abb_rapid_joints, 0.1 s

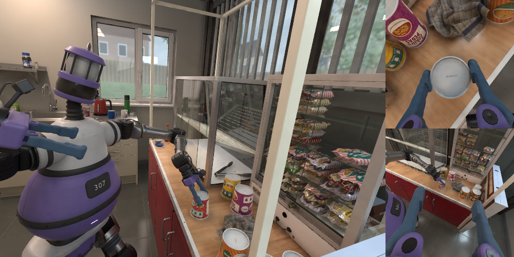R joints 71 69 -23 117 -57 70 -4, 398 -230 1274, 38 84 -39, 89 -44 -9, 100. L joints 72 53 -83 114 43 -75 -108, 552 254 892, 59 6 -81, 10 -99 0, 76. Torso joints 204. Camera 803 -479 1427, -40 88 -25, 90 43 8
T_ROB_R: MoveAbsJ [71.0,68.9,-22.5,116.9,-56.9,70.5,-3.6], vmax, fine, tool0;
T_ROB_R: g_MoveTo 100.0;
T_ROB_L: MoveAbsJ [72.5,52.5,-83.2,113.8,43.0,-74.8,-107.8], vmax, fine, tool0;
T_ROB_L: g_MoveTo 76.0;
Set_torso [204.0];

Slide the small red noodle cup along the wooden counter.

T_ROB_R: MoveAbsJ [65.2,68.4,-24.3,124.0,-62.3,61.0,-2.0], vmax, fine, tool0;
T_ROB_L: MoveAbsJ [72.9,46.6,-83.2,109.0,42.6,-75.8,-107.2], vmax, fine, tool0;
T_ROB_L: g_MoveTo 64.0;
